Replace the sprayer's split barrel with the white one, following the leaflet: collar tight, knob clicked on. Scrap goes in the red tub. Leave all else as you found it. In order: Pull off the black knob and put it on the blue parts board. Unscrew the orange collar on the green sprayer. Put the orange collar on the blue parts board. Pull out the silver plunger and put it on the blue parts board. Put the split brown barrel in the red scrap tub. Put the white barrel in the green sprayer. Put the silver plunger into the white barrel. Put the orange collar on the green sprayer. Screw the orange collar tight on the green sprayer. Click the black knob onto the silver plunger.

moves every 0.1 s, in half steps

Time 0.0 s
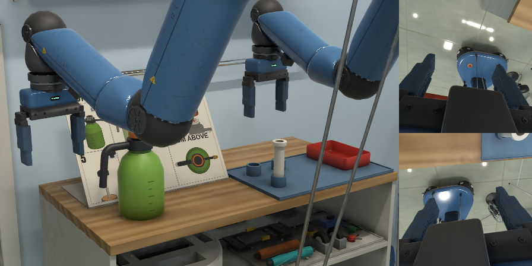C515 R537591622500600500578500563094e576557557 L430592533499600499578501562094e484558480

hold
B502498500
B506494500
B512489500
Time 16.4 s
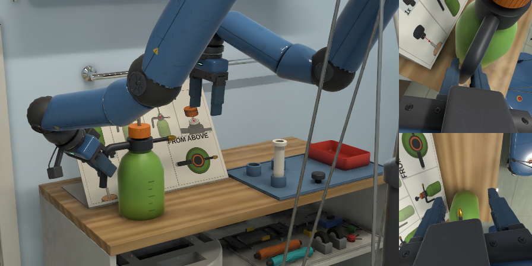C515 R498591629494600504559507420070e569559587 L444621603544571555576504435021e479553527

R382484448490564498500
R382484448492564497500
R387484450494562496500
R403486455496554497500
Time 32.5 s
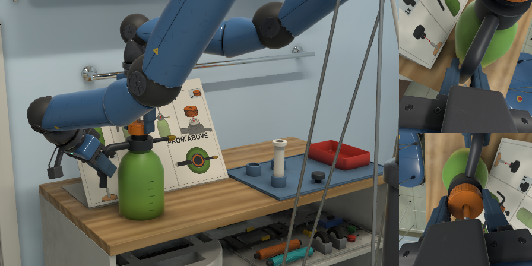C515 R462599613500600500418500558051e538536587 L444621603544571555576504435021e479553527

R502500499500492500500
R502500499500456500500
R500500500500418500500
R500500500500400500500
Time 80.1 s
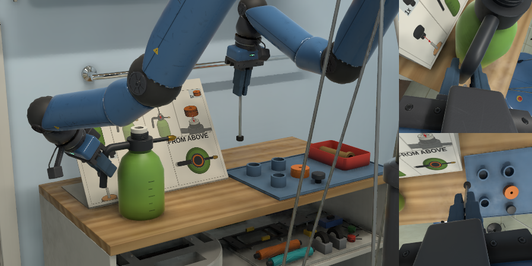C515 R521588668487598517579499562007e577557600 L444621603544571555576504435021e479553527

R413442415498474501500
R408452413498474501500
R405456413498474501500
R405458413500474500500
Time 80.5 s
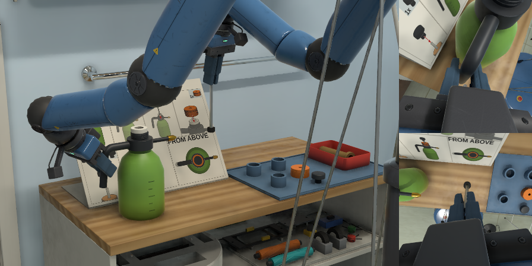C515 R501577650484598514565500576007e568555596 L444621603544571555576504435021e479553527

R407456412500474500500
R406458410503474505500
R407458412504474509500
R408458413503474507500
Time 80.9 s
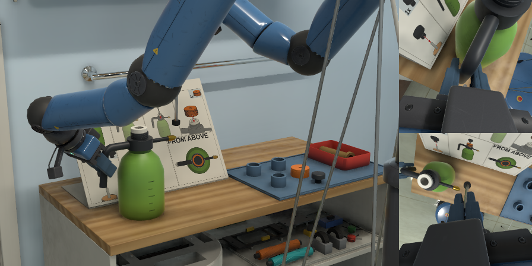C515 R480568630478597513549500587007e556551591 L444621603544571555576504435021e479553527

R410460414499474503500
R421466423497476499500
R436478435498480496500
R459494455497488495500
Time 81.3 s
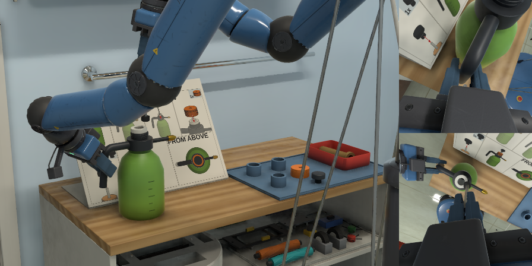C515 R464562615478597508534500594007e544543586 L444621603544570555576504435021e479553527

R479506475497494495500
R493506490498496496500
hold
hold
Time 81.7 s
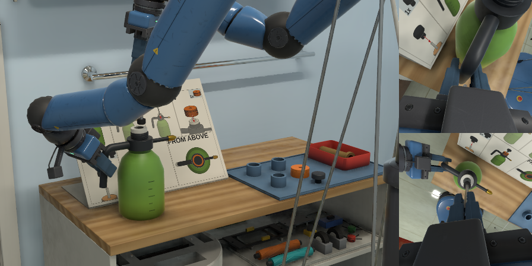C515 R462563613480598507532500595007e542541585 L444621603544571555576504435021e479553527

hold
R496500502
R493500503
R494502505
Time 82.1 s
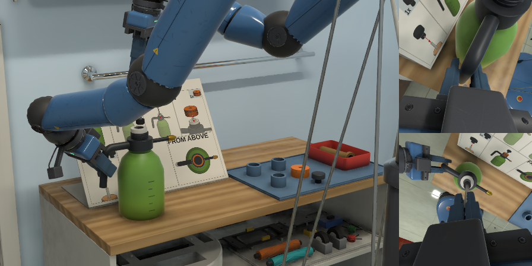C515 R461563613480598507532500595007e541540586 L444621603544571555576504435021e479553527

R495502504
R498502501
R500504500
R502516499
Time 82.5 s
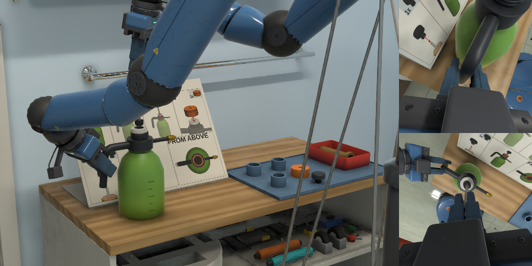C515 R461564614480598507532500595007e541540586 L444621603544571555576504435021e479553527

R500524500
R499518498
hold
hold
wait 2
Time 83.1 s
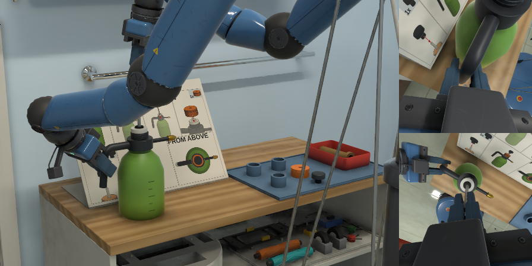C515 R461567613480598507532500595007e542541585 L444621603544571555576504435021e479553527

R500514500
R500532500
R502554499
R502570499
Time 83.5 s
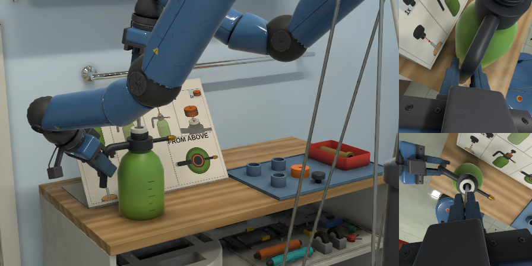C515 R461574613480598507532500595007e544543585 L444621603544571555576504435021e479553527

R500576500
R500576500
R500562500
R501546502
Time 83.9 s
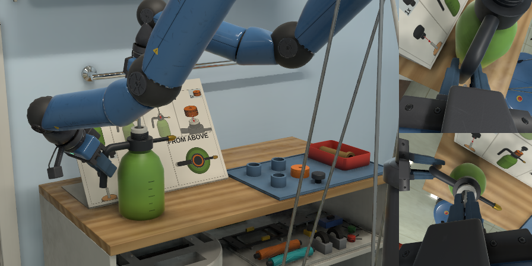C515 R461590613480598507532500595007e547546584 L444621603544571555576504435021e479553527

R503532501
R502520499
R500508500
hold
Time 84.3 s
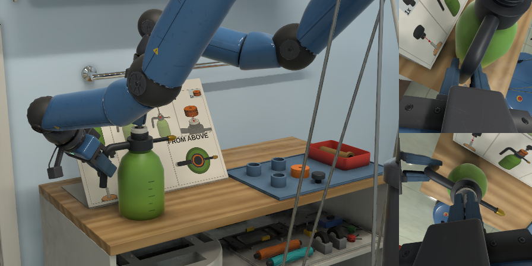C515 R461595614480598507532500595007e548546584 L444621603544571555576504435021e479553527

hold
R500502500500500500540
R500502500500500500540
R500502500500500500540
R500502500500500500540
R500500500500500500540
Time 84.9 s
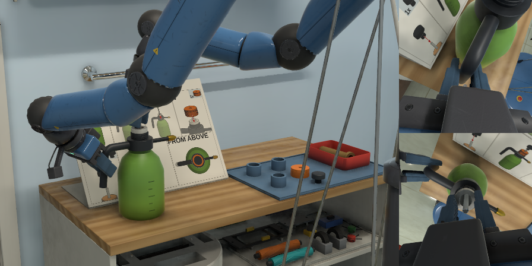C515 R461596614480598507532500595037e548546584 L444621603544571555576504435021e479553527

R500498500500500500540
R499498498500500500530
hold
hold
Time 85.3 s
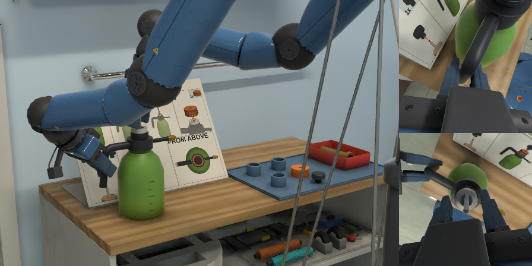C515 R461595613480598507532500595047e547546584 L444621603544571555576504435021e479553527

hold
hold
hold
hold
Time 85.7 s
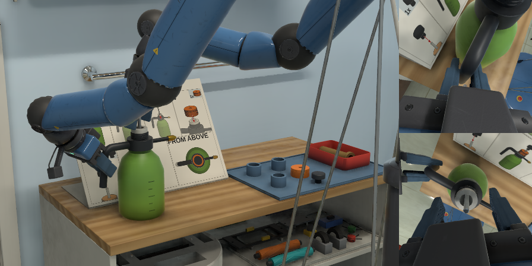C515 R461595613480598507532500595074e547546584 L444621603544571555576504435021e479553527

hold
R500494500
R500486500
R500474500
R500458500
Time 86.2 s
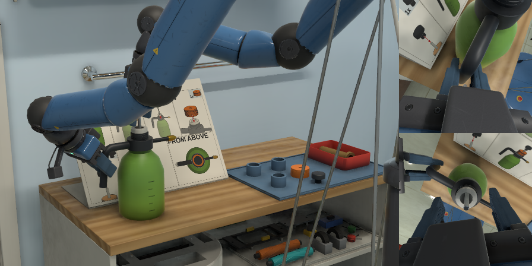C515 R461592613480598507532500595074e547546584 L444621603544571555576504435021e479553527

R506448504500502500500
R519452511500504500500
R540472523499506498500
R566498540498512496500
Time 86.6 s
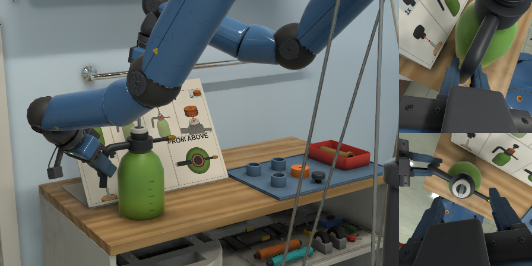C515 R465583616481598507535500594074e549547585 L444621603544571555576504435021e479553527

R588524553497516495500
R597544558497516495500
R597552560497516495500
R595554559497518495500
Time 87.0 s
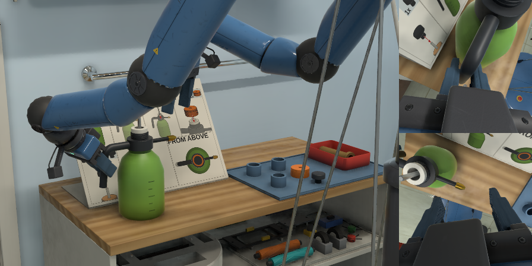C515 R486591628485599507546501589074e562555587 L444621603544571555576504435021e479553527

R592554558497518495500
R595554559499516494500
R595554559499516494500
R594554557497518495500
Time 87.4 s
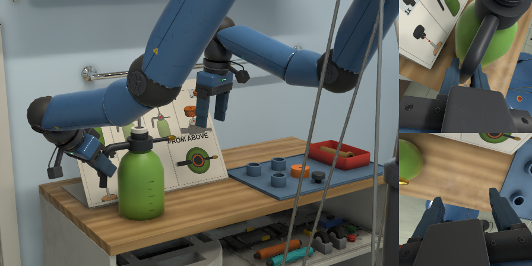C515 R506603641490599507557500582074e574560588 L444621603544571555576504435021e479553527

R594554557497518495500
R595554559497516495500
R595554559497516495500
R595556559498518496500
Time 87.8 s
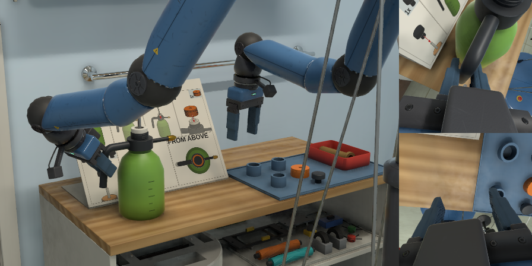C515 R527615654494600505567500574074e582562590 L444621603544571555576504435021e479553527

R597556558496518497500
R598554557496516495500
R596552556497516495500
R593552555497518495500
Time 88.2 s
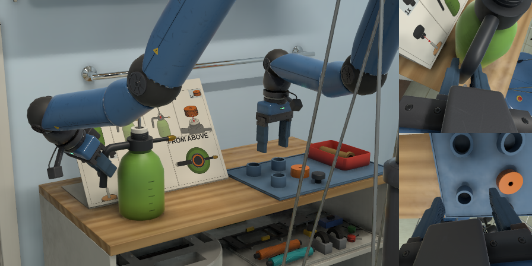C515 R549628666497600502576501565074e588562595 L444621603544571555576504435021e479553527

R585546552498516496500
R573538545499512498500
R554528534499510498500
R535518523499508498500
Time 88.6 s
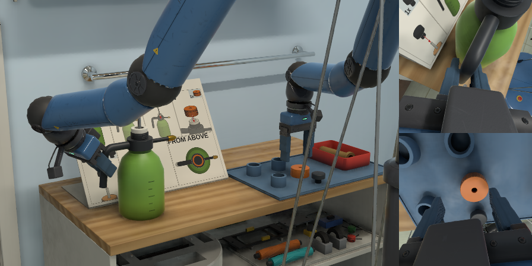C515 R565637676499600500583501556074e591559602 L444621603544571555576504435021e479553527

R519510511
R506502504
hold
hold
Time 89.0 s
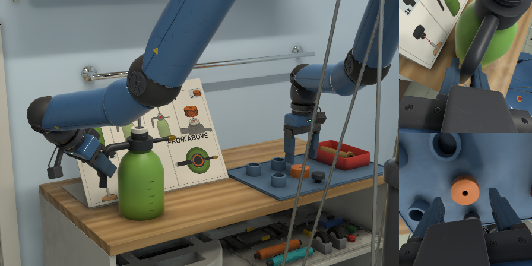C515 R568638678499600500583501555074e591559604 L444621603544571555576504435021e479553527

hold
R500514500500500500490
R498528501
R497538499
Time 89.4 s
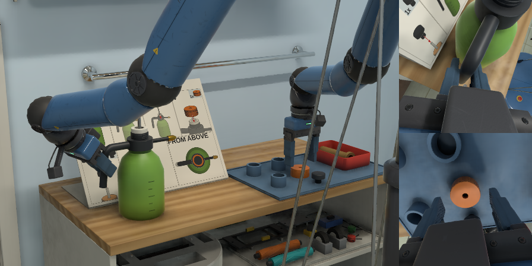C515 R567641678499600500583501555074e591558605 L444621603544571555576504435021e479553527

R497542499
R500536500
R500524500
R500510500
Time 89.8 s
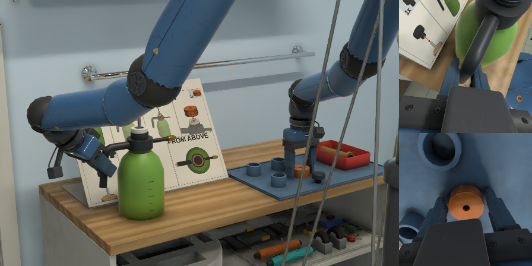C515 R567649678499600500583501555064e590556609 L444621603544571555576504435021e479553527

hold
hold
R500500500500500500460
R500500500500500500460
R500500500500500500460
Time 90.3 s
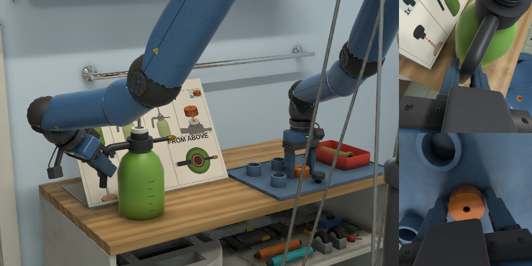C515 R567649678499600500583500555064e590555609 L444621603544571555576504435021e479553527

hold
R500498500500500500460
R500498500500500500490
R500494500500500500490
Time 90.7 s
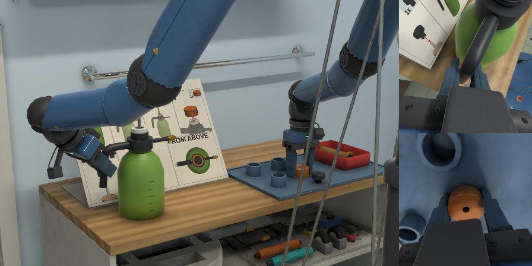C515 R567649678499600500583501555051e590555609 L444621603544571555576504435021e479553527

R500486500500500500490
R489470492500490500500
R470450479500470500500
R444440462500446500500
